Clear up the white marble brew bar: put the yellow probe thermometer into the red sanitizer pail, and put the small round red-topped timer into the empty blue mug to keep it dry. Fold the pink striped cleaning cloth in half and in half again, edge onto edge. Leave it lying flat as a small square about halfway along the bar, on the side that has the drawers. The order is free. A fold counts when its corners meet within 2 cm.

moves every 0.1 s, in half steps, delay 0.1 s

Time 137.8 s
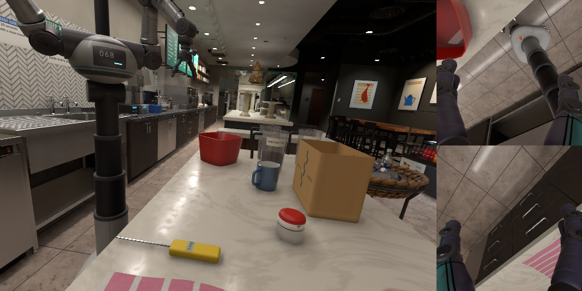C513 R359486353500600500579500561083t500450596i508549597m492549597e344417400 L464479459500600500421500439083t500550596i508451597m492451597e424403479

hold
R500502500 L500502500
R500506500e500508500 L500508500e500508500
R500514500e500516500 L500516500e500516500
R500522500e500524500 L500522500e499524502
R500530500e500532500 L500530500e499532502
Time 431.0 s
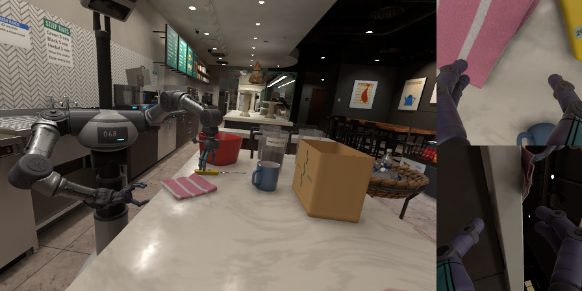C513 R441586413595471488472404504045t500472596i508528597m492528597e363564395 L495558425500600500546500589070t500541596i508460597m492460597e453504461

hold
R500500500
hold
R500498500 L499498502
R500490500e494496501 L499492502e497492498
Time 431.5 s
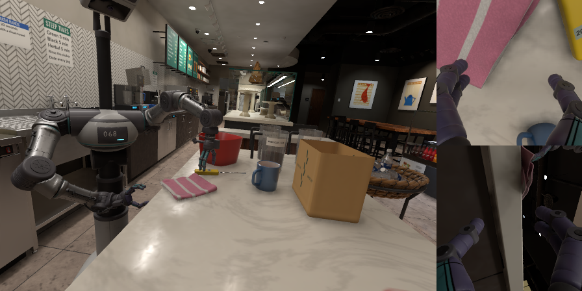C513 R441586413594470488470405504045t500472596i508528597m492528597e363565395 L495558425500600500546500589070t500541596i508460597m492460597e453504461

R500478500e496484502 L500478500e497478498
R499464502e499466502 L500462500e500464500
R499452502e500454497 L500452500e500456500
R500446500e498450496 L500446500e499454502
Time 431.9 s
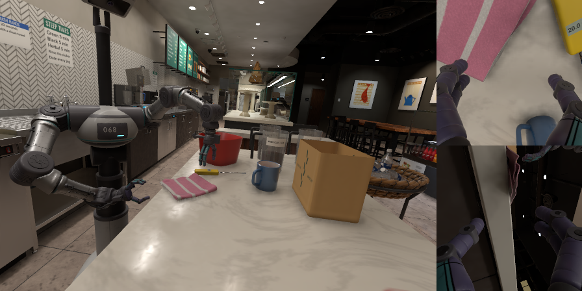C513 R441579413594470488470405504045t500472596i508528597m492528597e363558395 L495551425500600500546500589070t500541596i508460597m492460597e453497461

R500448500e500452497 L498448499e499454502
R500452500e498456499 L499452502e499454502
R500458500e500458500 L499458502e500458500
R500458500e500460500 L500458500e500460500
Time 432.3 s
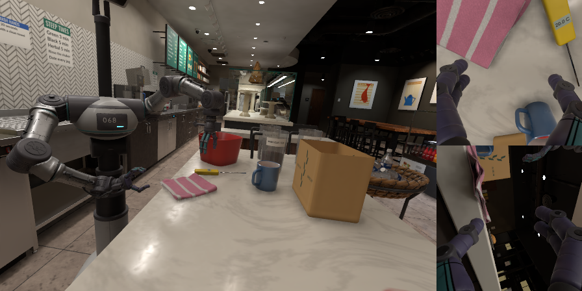C513 R441568413594470488470405505045t500472596i508528597m492528597e362549395 L495540425500600500546500589070t500541596i508460597m492460597e453488461

R500460500e502460501 L500460500e500460500
R499460502e502460501 L500460500e500458500
R499464502e500460503 L500464500e500458500
R500472500e501468506 L500474500e501464498
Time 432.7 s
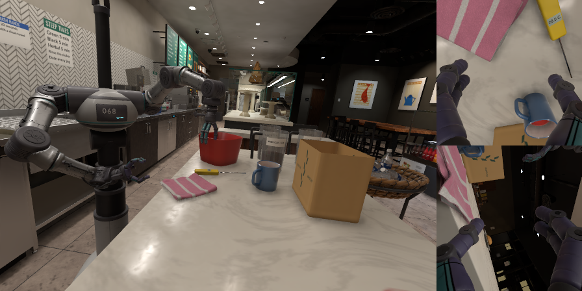C513 R441561413594470488470405505045t500472596i508528597m492528597e363542395 L495533425500600500546500589070t500541596i508460597m492460597e453481461

Re502484504 L499488502
hold
hold
hold
